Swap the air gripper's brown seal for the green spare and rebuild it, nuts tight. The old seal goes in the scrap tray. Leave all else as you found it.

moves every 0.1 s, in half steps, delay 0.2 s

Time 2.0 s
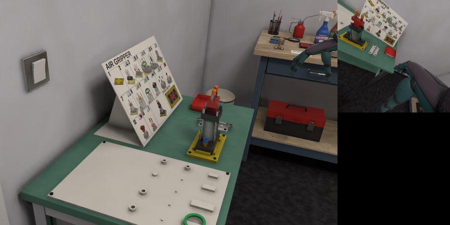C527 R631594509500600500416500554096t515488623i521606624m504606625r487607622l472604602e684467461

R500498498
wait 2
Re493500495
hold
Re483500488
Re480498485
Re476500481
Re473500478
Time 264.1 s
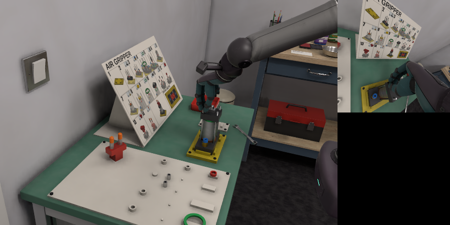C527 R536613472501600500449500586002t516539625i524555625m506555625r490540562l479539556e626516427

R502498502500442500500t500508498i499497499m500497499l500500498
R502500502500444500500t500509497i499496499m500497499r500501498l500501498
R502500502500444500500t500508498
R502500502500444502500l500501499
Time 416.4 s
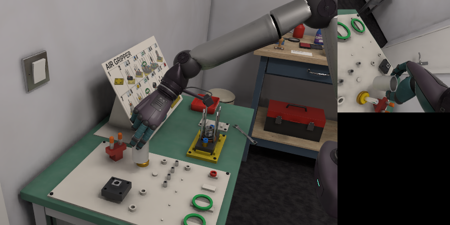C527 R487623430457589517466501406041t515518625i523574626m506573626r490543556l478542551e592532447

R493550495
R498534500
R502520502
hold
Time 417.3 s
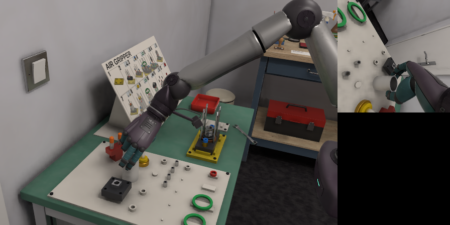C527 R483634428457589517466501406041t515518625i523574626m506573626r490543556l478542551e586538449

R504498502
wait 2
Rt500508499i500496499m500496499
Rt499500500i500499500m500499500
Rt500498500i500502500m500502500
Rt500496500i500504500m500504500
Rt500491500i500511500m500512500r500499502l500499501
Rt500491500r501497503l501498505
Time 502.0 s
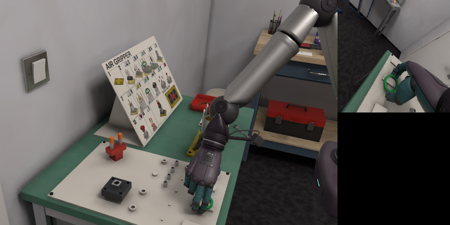C527 R532646404491600503467500406046t515515624i524577626m506575625r490541561l479539555e598530455

Rr500501497l500501498
R502492500
R502478500
R503458504r499501498l500501499
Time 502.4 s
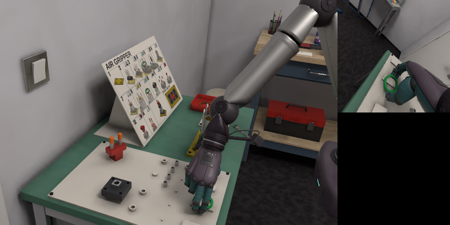C527 R532646404491600503467500406046t515515624i524577625m506575625r491541558l479540553e598530454

R504436513
R508424535e559464477
R511420568
R514424597
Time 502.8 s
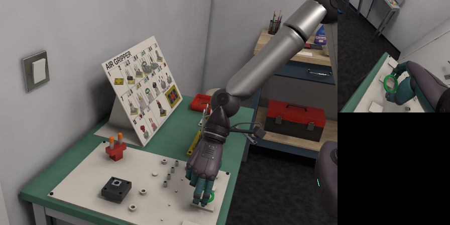C527 R532638406490599503467500406046t515515624i524577625m506575625r490542556l478541552e604526452

R518426613
R519430619
R519430621
R519430621
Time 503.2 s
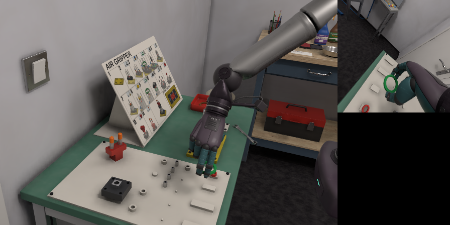C527 R534626422490599503467500406046t515515624i524577625m506575625r490542556l478541552e615521451

R521430622
R520434624
R520440624
R523452622
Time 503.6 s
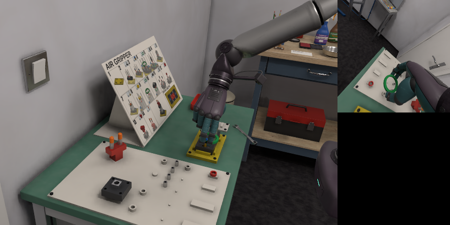C527 R537615442490599503467500406046t515515624i524577625m506575625r490542556l478541552e622520452

R523464618
R523478616
R524488612
R521494600
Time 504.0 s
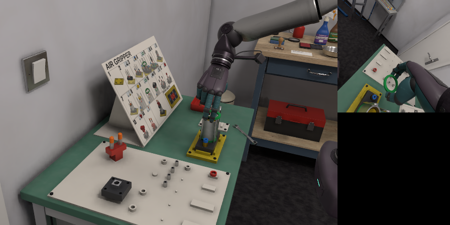C527 R540609461490599503467500406046t515515624i524577625m506575625r490542556l478541552e624520455

R518498581
R513498556
R508500531
hold
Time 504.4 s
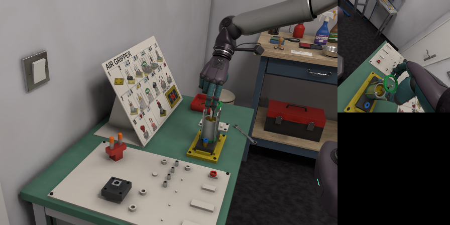C527 R543608475490599503467500406046t515515624i524577625m506575625r490542556l478541552e624522460

hold
hold
R502498500
hold
hold
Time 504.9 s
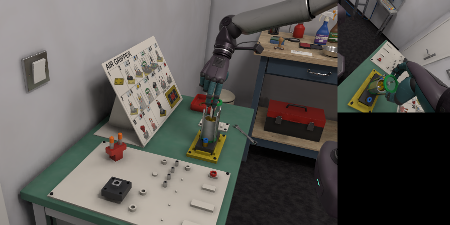C527 R543608476491600503467500406046t515515624i524577625m506575625r490542556l478541552e623522461

hold
hold
R502498498
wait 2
R501510496
R499518496
R499526496
R501526496
R502524498
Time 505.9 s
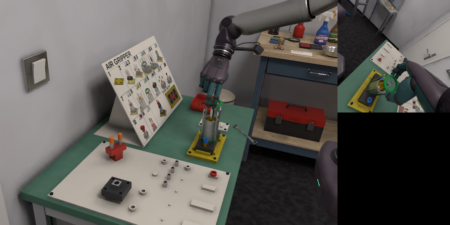C527 R543610476491599503467500406046t515515624i524577625m506575625r490542556l478541552e623523461

R502520498
R502522500
R502528500
R502534500
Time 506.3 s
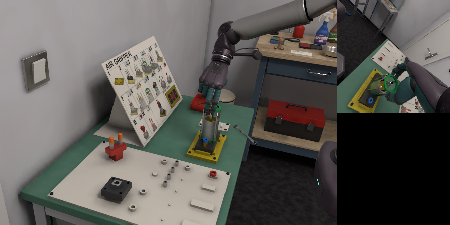C527 R543614476491600503467500406046t515515624i524577625m506575625r490542556l478541552e622523463

R502540500
R504536499
R502528498
hold
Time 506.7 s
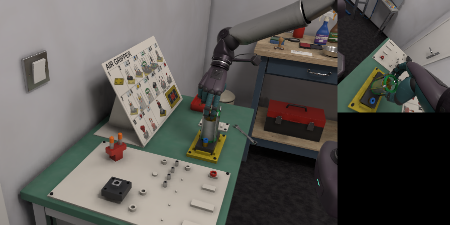C527 R543619476491600503467500406046t515515624i524577625m506575625r490542556l478541552e620525465

R502508500
R502502500
hold
hold
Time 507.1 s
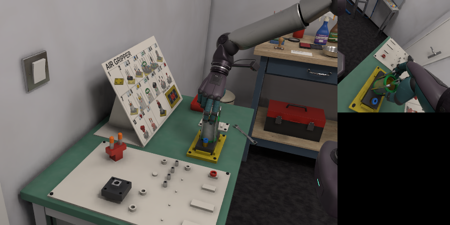C527 R543622476491599503467500406046t515515624i524577625m506575625r490542556l478541552e620525466

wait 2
Rt500505500i499497500m500497500
Rt500499500i500499500m500499500
Rt500498500i500502500m500502500
Rt500496500i500505500m500505500
Rt500494500i500508500m500510500r500499502l500500502
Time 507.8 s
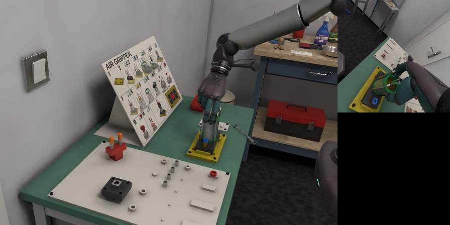C527 R543622476491599503467500406049t515513624i524577625m506576626r490542556l478541552e620525466

Rt500495500r501497504l500499504
Rt500498500m500505500r500499508l500499503
Ri500501500r500499507l501498504
Rr500500506l501499503
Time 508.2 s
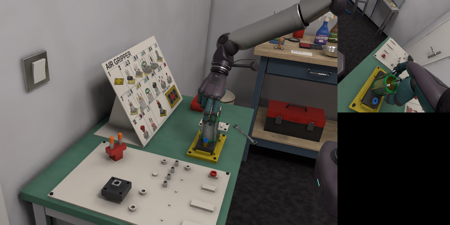C527 R543622476490599503467500406062t515508624i524585625m506585626r490539560l478540555e620525466

Rr500500507l501499504
Rr500501506l500500502
Rr499502505l500500502
Rr499501503
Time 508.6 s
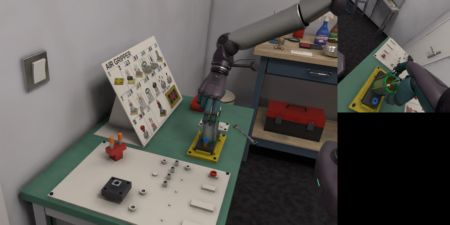C527 R543622476490599503467500406062t515509624i524585625m506585626r490539568l479539559e620525466

Rr500501502
Rr500501502
R502492498t500492500i500507500m500507500
R502474498r500500499
R500446498
R499414496t500498500r500498496
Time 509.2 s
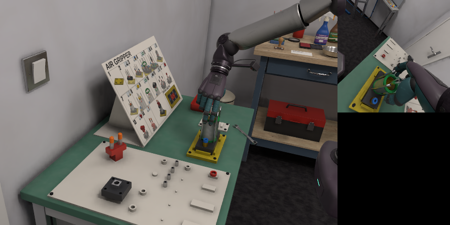C527 R543622476491600503467500406068t515505625i524588626m506589626r490541571l479539560e620525465

R479412477500500498500r500499497
R448434447497500494500r500500498
R419464421495500489500r500500498
R401486405496500487500
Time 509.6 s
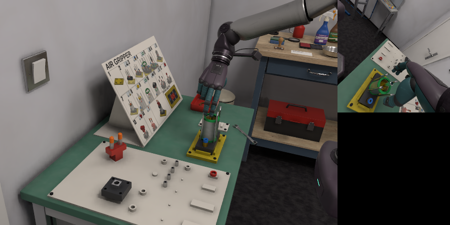C527 R541610474491600503467500406076t515501624i524592626m506592626r490540568l479539560e622523461

R396498398496500487500r500500499
R396510396497500490500
R398524396
R400536396
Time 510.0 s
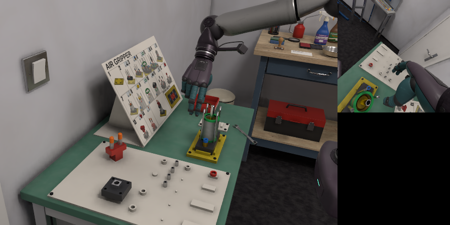C527 R526608460498600501467500406076t515501624i524592626m506592626r490540566l479539560e610527462

R404546397
R406552399
R406556401
R406558401
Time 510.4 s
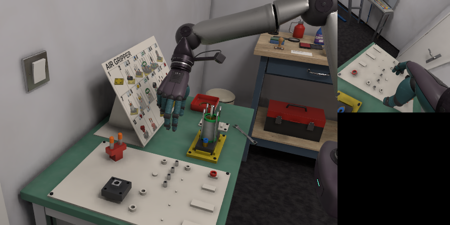C527 R510613444501600500467501406076t515501624i524592626m506592626r490540566l479539560e596534461

R408560401
R408560401e407572454
R410558404e410578448
R413556408e414582445
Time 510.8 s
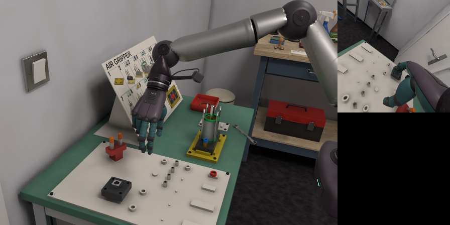C527 R494623428501600500467501406076t515501624i524592626m506592626r490540566l479539560e581544456

R424548420e426580448
R440538436e443568456
R461526457e462548469
R479514477
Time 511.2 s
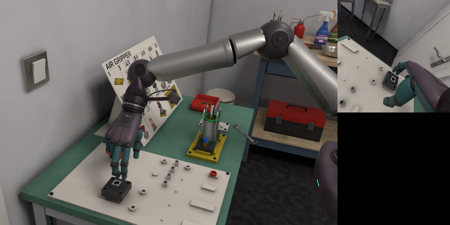C527 R480632414501600500467501406076t515501624i524592626m506592626r490540566l479539560e569556448

hold
hold
hold
hold
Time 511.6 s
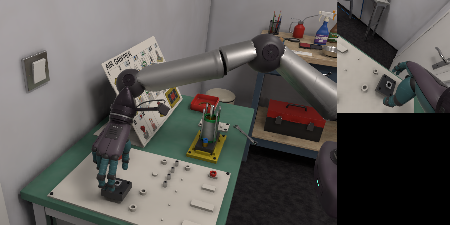C527 R476634410500600500467501406076t515501624i524592626m506592626r490540566l479539560e567560446

R504498501
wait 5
R504496502
hold
hold
R502498502
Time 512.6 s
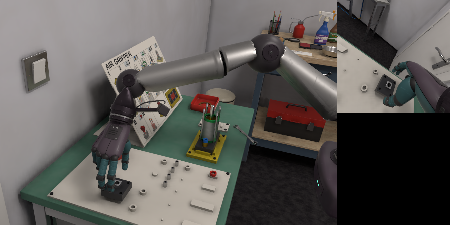C527 R476634409500600500467500406076t515501624i524592626m506592626r490540566l479539560e567559446

hold
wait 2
R502512502
R501526504498500500500
R501538504
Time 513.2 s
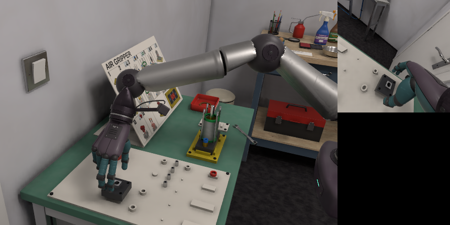C527 R476634410500600500467500406076t515501624i524592626m506592626r490540566l479539560e567560446

R501540504
R502536502
R502530502
R502518502
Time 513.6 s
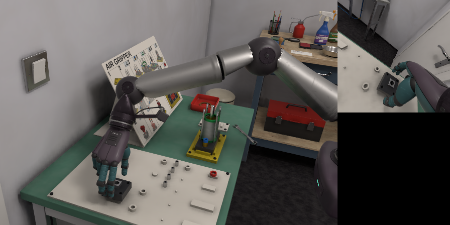C527 R476641410500600500467500406076t515501624i524592626m506592626r490540566l479539560e565563447

hold
hold
hold
hold
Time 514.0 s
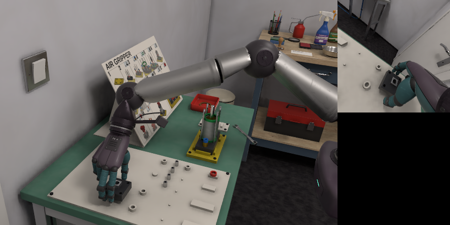C527 R476643410500600500467500406076t515501624i524592626m506592626r490540566l479539560e565564447

Rt500504500i500496500m500495500
hold
Rt500504500i500496500
Rt500504500i500495500m500495500
Rt500504500m500495500
Rt500504500i500495500m500495500
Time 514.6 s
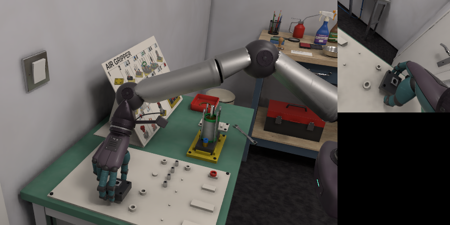C527 R476643410500600500467500406068t515505624i524588625m506587626r490540566l479539560e565564447

Rt500504500i500495500m500495500
Rt500504500i500495500m500500499
Rt500504500i500495500
Rt500501500i500499500m500499500
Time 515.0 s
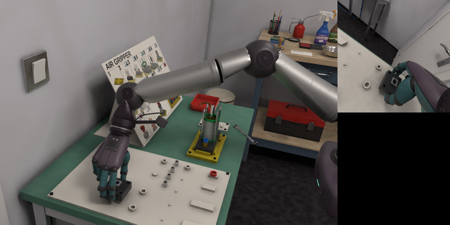C527 R476643410500600500467500406057t515510625i524582626m506582626r490540566l479539560e565564447

Rt501512499i499494499m500492499r500501498l500500499
Rt502524497i499488499m500486498r500500497l501500497
Rt502532493i498484497m500484496
Rr500500497
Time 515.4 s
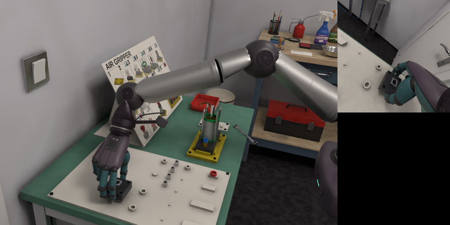C527 R476643410500600500467500406054t515511624i524580625m506580625r490540566l479539559e565564447

Rt502533493i498482497m500483496r500500497l501500497
Rr500500497
Rr500500497
Rr500500497l500500498
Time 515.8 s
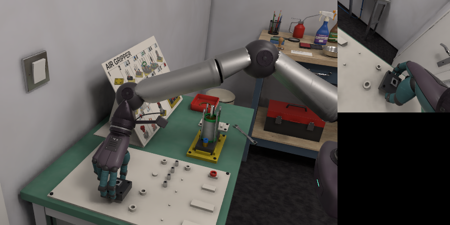C527 R476643410500600500467500406052t515513624i523580625m506580625r490540562l479539556e565564447

hold
hold
R504484501t502533492i499483497r500501498l500501498
R506466503
R513440512
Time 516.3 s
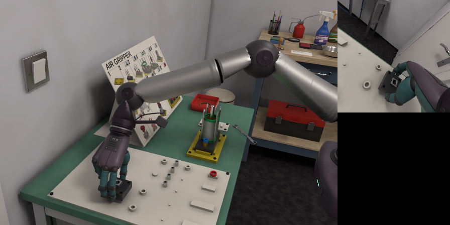C527 R476643410500600500467500406052t515512625i524579625m506579625r490540558l479540553e565564447

R525420523r499501499l500501499
R550416549
R575422572
R591430588r500502499l500501500
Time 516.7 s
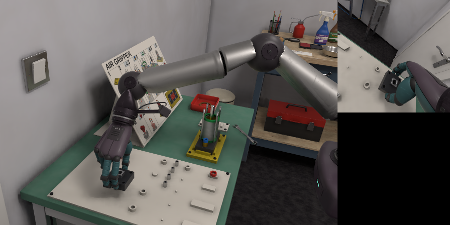C527 R479633413500600500467500406052t515513624i524579625m506580625r490541557l478541551e569557449

R599436595
R603438596
R602438598
R604438598
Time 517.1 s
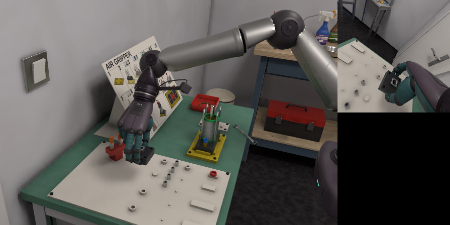C527 R493623428500600500467500406052t515512624i524579625m507580625r490543556l478542551e583543457

R602438598
R602438598e587446511
R602438598
R602444598
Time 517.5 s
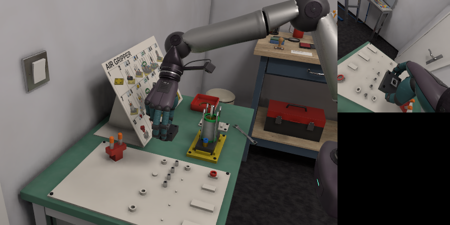C527 R510613443500600500467499406052t515513624i524579625m507580625r490543556l478542551e598533461

R600450598
R596462597
R593474593
R589484590
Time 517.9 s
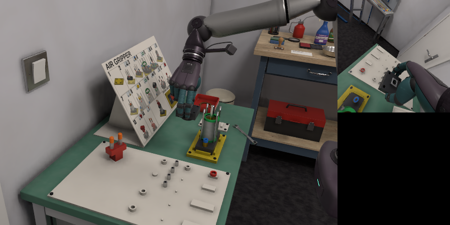C527 R525605458499600500467500406052t515513624i524579625m507580625r490543556l478542551e611526461

R586492586t504533492
R575496574
R559498558
R538498535
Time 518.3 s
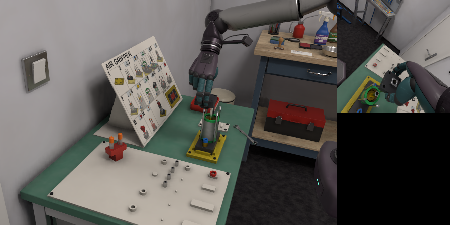C527 R539603472500600499467499406052t516513624i524579625m507579625r490543556l478542551e619524462

hold
hold
hold
hold
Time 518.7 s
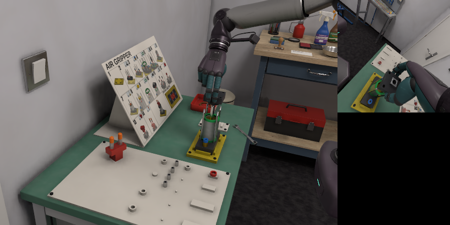C527 R543603476500600499467499406052t516512624i524579625m507579625r490543556l478542551e621524462

hold
Rt501533492
hold
hold
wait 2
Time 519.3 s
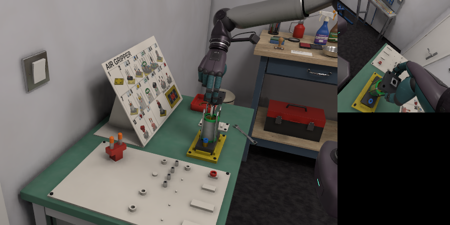C527 R543603476500600500467500406052t515512624i524579625m507579625r490543556l478542551e621524462

hold
R500498498
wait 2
R501506496
R501514494502500502500
R501524494
R501530496
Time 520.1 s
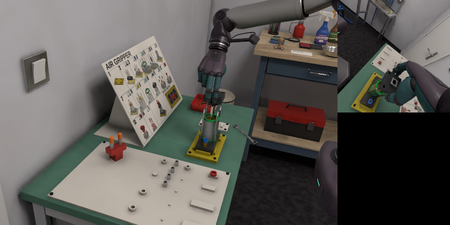C527 R543605476500600500467500406052t515512624i524579625m507579625r490543556l478542551e621524462

R502532498500500502500
R502530500
R502524500
R502520500
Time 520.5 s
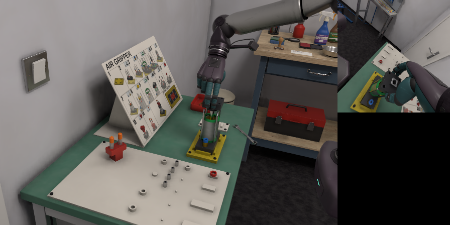C527 R543610476499600500467500406052t515512624i524579625m507579625r490543556l478542551e620524464

R502514498
hold
hold
hold
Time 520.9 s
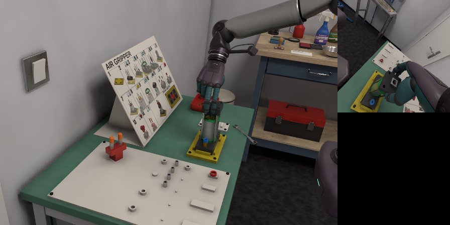C527 R543613476499600500467500406052t515512624i524579625m507579625r490543556l478542551e619525464

hold
R502500500
R502504500
R502508500
R502510500
R502508500
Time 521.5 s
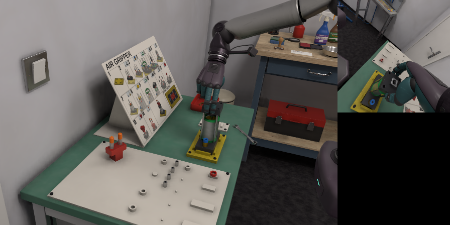C527 R543613476499600500467500406052t515512624i524579625m507579625r490543556l478542551e619525465

hold
hold
hold
hold
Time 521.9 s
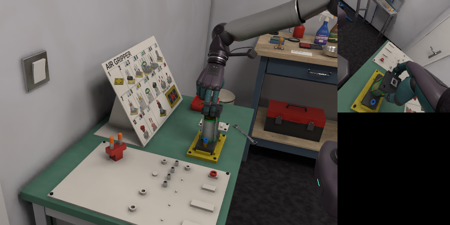C527 R543615476499600500467500406052t515512624i524579625m507579625r490543556l478542551e619525465

R504508501
R504518501
R504522501
R502520498
R502512498
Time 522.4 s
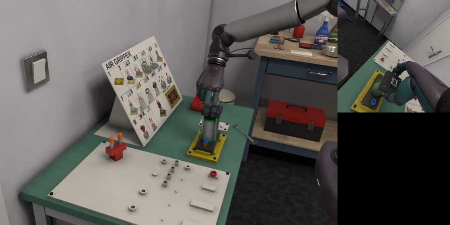C527 R543617476499600500467500406052t515512624i524579625m507579625r490543556l478542551e618526466

hold
hold
hold
hold
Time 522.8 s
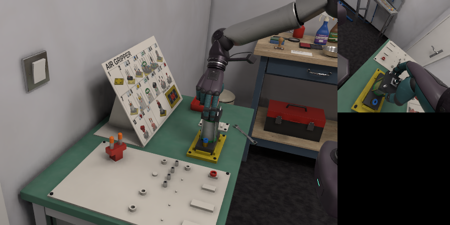C527 R543619476499600500467500406052t515512624i524579625m507579625r490543556l478542551e618526467

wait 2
R502500500t501517498i499492499m499491498
Rt499500500i500499500m500499500
Rt500498500i500502500m500502500
Rt500496500i500504500m500504500
Rt500491500i500511500m500510500r500499502l500499501
Rt500488500i500514500m500513500r500497503l500500503
Rt500492500i500508500m500509500r500498506l500499504
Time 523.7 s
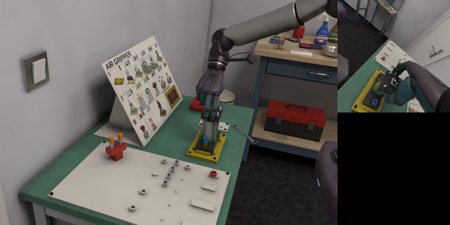C527 R543619476499600500467500406059t515509624i524582625m506583625r490543556l478542551e618526467

Rt500498500m500503500r500499504l501497504
Rr500500503l501498505
Rr500500502
Rt500501500r500500502
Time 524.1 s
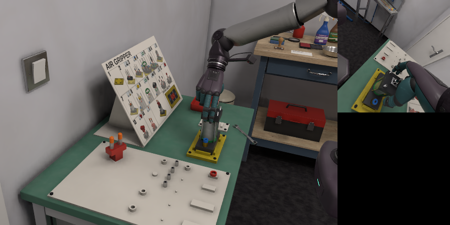C527 R543619476499600500467500406078t515500625i524593625m506593626r490540561l478540556e618526467

Rr500500502l500500502
Rr500500502
Rr500500502
Rr500500502
R502490498
R502474498
